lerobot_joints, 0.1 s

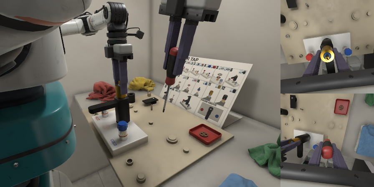R joints 115 42 -90 109 -62 88 -111, 395 -112 303, 0 21 -98, 0 -98 -21, 29. L joints 98 34 -87 124 99 -93 90, 334 98 193, 0 0 -100, 0 -100 0, 41. Torso joints 353. Base. Camera 117 -397 382, 49 79 -36, 85 -53 -2
{"right_j1.pos": 114.9, "right_j2.pos": 42.1, "right_j3.pos": -90.5, "right_j4.pos": 108.9, "right_j5.pos": -62.5, "right_j6.pos": 87.8, "right_j7.pos": -111.3, "right_grip.pos": 22, "left_j1.pos": 97.5, "left_j2.pos": 34.1, "left_j3.pos": -86.8, "left_j4.pos": 124.0, "left_j5.pos": 99.4, "left_j6.pos": -92.5, "left_j7.pos": 90.3, "left_grip.pos": 32, "t1.pos": 353.2, "forward.pos": 0.0, "left.pos": 0.0, "turn_left.pos": 0.0}

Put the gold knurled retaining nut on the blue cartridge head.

{"right_j1.pos": 115.0, "right_j2.pos": 42.1, "right_j3.pos": -90.4, "right_j4.pos": 108.8, "right_j5.pos": -62.4, "right_j6.pos": 87.8, "right_j7.pos": -111.3, "right_grip.pos": 0, "left_j1.pos": 97.6, "left_j2.pos": 34.1, "left_j3.pos": -86.7, "left_j4.pos": 124.0, "left_j5.pos": 99.4, "left_j6.pos": -92.6, "left_j7.pos": 90.4, "left_grip.pos": 29, "t1.pos": 352.9, "forward.pos": -0.2, "left.pos": 0.0, "turn_left.pos": 0.0}
